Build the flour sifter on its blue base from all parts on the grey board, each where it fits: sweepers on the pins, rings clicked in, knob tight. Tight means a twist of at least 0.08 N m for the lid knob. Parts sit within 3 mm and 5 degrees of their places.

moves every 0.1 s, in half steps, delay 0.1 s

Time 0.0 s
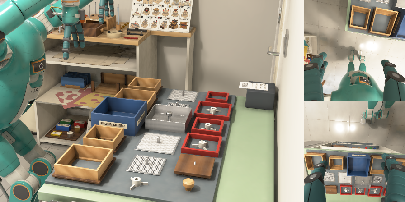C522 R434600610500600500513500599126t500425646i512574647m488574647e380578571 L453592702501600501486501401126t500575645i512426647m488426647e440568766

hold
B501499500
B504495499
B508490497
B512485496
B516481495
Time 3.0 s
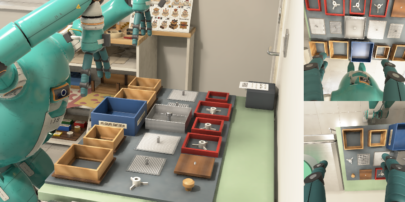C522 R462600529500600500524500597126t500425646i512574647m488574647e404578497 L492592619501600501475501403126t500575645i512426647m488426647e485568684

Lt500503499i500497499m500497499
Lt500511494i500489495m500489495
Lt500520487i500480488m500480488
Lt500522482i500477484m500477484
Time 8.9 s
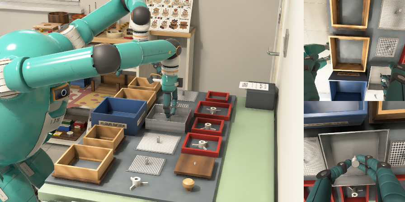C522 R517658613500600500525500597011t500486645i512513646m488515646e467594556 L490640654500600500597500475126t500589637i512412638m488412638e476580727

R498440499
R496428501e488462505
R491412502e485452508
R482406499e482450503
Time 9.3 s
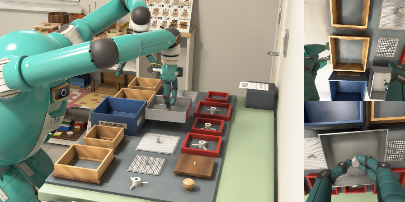C522 R516647613500600500525500597011t500486645i512513646m488515646e465588557 L490640654500600500597500475126t500589637i512412638m488412638e476580727

R459424497e478456481
R435450494e474458461 L499502498
R412482493 L492510493
R398506491 L484522491
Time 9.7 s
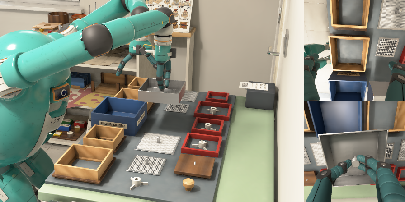C522 R508631612500600500525500597011t500486645i512513646m488515646e460578553 L490640654500600500597500475126t500589637i512412638m488412638e476580727

R392518492 L477534487
R394518492e471482450 L472538483
R402516494e474482461 L477530487
R414514494e479488471 L487516494
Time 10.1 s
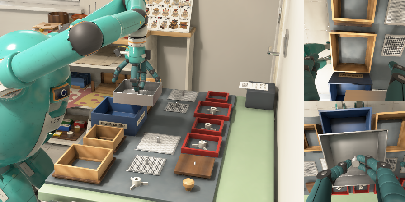C522 R486634610501600500525500597011t500486645i512513646m488515646e455574541 L485646651500600500597500475126t500589637i512412638m488412638e478581725

R443508496e487492482 L495508496
R473504499
R491500502 L500500500
hold
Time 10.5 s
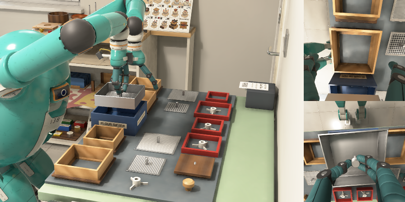C522 R473636609501600500525500597011t500486645i512513646m488515646e451572537 L484649650500600500597500475126t500589637i512412638m488412638e479581724

hold
hold
R500500500
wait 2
R501508498502502499500 L501516502
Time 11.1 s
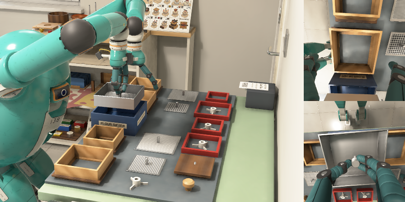C522 R472636609500600500525500597011t500486645i512513646m488515646e451572537 L484649650500600500597500475126t500589637i512412638m488412638e479581724

R499514498505504497500 L501532504
R501516496505504497500 L501544504
R501516498 L501548504
R499514498502502499500 L499544502
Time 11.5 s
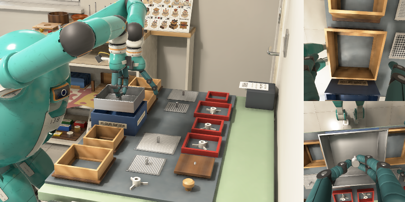C522 R473639608502600502527497596011t500486645i512513646m488515646e451574535 L484656651500600500597500475126t500589637i512412638m488412638e480584724

R498512499 L500534500
R499508498500500500500 L500518500501500498500
R496508499497500503500
R498510499
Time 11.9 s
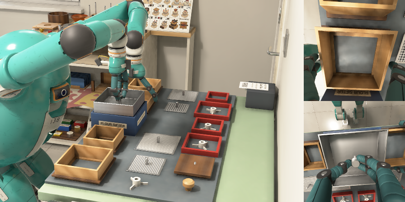C522 R472641608502600503528497596011t500486645i512513646m488515646e452575534 L484662651500600500597500475126t500589637i512412638m488412638e481587724

R500514500499500504500
R502520501
R502526501
R500530500e505508504
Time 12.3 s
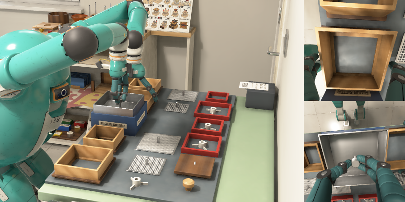C522 R472645608500600502528498596011t500486645i512513646m488515646e453577535 L484662651500600500597500475126t500589637i512412638m488412638e481586724

R498534499
R498534499 L500500500
R500530500
R500522500
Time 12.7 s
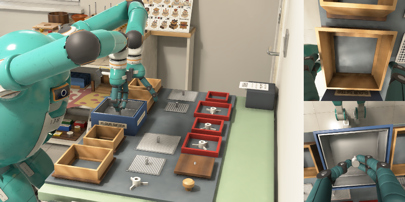C522 R472653608500600502528498596011t500486645i512513646m488515646e455579535 L484662651500600500597500475126t500589637i512412638m488412638e481587724

R500514500
R500506500
hold
hold
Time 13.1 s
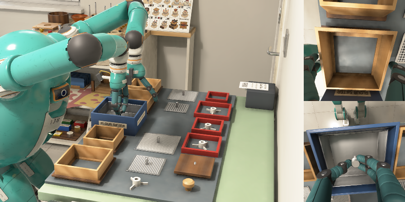C522 R472655608500600502528498596011t500486645i512513646m488515646e456581535 L484662651500600500597500475126t500589637i512412638m488412638e481587724

R500500500t500516493i500487495m500486495 Lt500495504i500503503m500503503
Rt500506498i500496499m500495499 Lt500487508i500511507m500511507
Rt500499500i500501500m500501500 Lt500486508i500512508m500512508
Rt500498500i500502500m500502500 Lt500497501i500511506m500511506
Rt500497500i500503500m500503500 Lt500493503i500505502m500505502
